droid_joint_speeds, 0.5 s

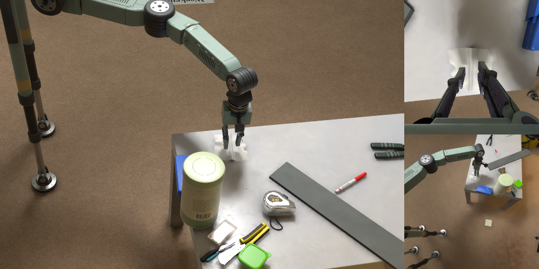R joints 21 90 93 43 88 88 34, 738 -469 498, 0 0 -100, -99 14 1, 26. Torso joints 344. Camera 310 -1668 1800, 19 68 -71, 98 -19 7

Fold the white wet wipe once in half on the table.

[0.01, -0.07, 0.03, -0.03, 0.03, -0.07, 0.03, 0.78, 0.000]
